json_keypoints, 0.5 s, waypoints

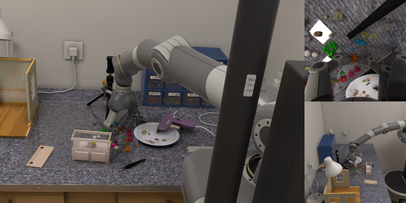R 783 293 7, 11 1 -99, 71 -70 7, 13, tips 0 -21 158, 30 110 169, 0 15 160, -30 109 169. Camera -558 349 767, 90 -12 -43, -9 -99 8
{"arm": {"points": [770.0, 291.5, 126.5, 771.2, 304.8, 6.0, 794.7, 281.3, 8.3], "thumb": [0.0, -21.4, 157.5], "index": [30.3, 109.7, 168.7], "middle": [0.0, 15.2, 160.0], "ring": [-30.3, 108.8, 168.9]}}

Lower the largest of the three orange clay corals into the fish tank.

{"arm": {"points": [770.0, 291.6, 137.8, 776.0, 300.2, 17.9, 790.1, 286.1, 19.2], "thumb": [0.0, -18.4, 156.6], "index": [30.3, 104.5, 171.6], "middle": [0.0, 10.6, 158.0], "ring": [-30.3, 104.4, 171.4]}}
